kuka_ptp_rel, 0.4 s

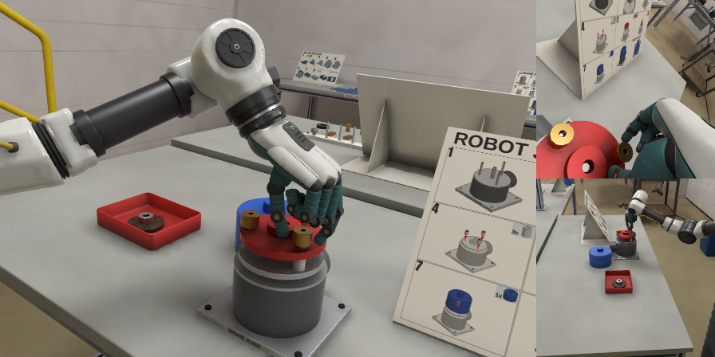R joints 47 42 62 2 -88 47, 500 -664 153, -1 0 -100, 30 -95 0, 18, tips 15 24 124, 16 71 125, 6 43 73, -10 39 64, -21 39 59. Torso joints 337. Base. Camera 80 -902 387, 77 54 -33, 60 -80 8

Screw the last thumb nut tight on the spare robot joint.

PTP_REL {A1 -7.11, A2 11.15, A3 4.27, A4 33.23, A5 11.09, A6 -34.69}
GRIP(18.2)
SET_ring({ring_x 0.1, ring_y 0.9, ring_z 0.9})
SET_little({little_x -0.4, little_y -0.2, little_z 1.1})
